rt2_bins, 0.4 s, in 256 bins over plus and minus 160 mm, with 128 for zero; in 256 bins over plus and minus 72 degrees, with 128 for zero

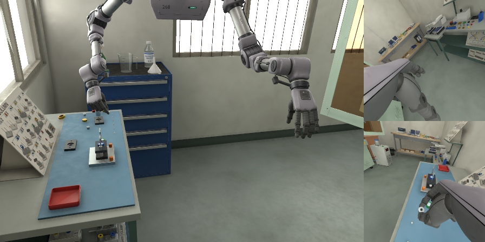R 174 -361 138, -9 42 -90, 100 4 -8, 2, tips 15 34 124, 21 57 125, 5 45 62, -12 43 56, -28 40 51. L 593 425 269, 0 0 -100, -100 0 0, 96, tips 15 12 123, 26 -105 124, 5 -106 125, -16 -106 122, -40 -102 103. Base. Camera 1528 0 703, -91 2 -41, 0 100 3

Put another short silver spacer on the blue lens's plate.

0 175 130 140 129 128 100 255 128 128 128 128 128 128 128 128 128 128 128 128 128 128 128 128 128 128 128 128 128 0 128 128 128 128 128 128 128 128 128 128 128 128 128 128 128 128 128 128
